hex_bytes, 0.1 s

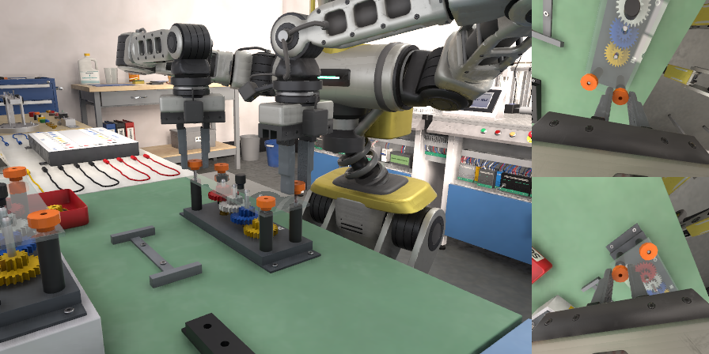R -131 175 766, 0 100 0, 97 0 22, 26. L 45 175 617, 0 100 0, 73 0 69, 26. Base. Camera 285, 0 26 97, 100 0 0

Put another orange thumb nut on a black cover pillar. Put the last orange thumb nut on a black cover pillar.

7FE7FF825800800800FFD7FF800823800800800FFD800800800
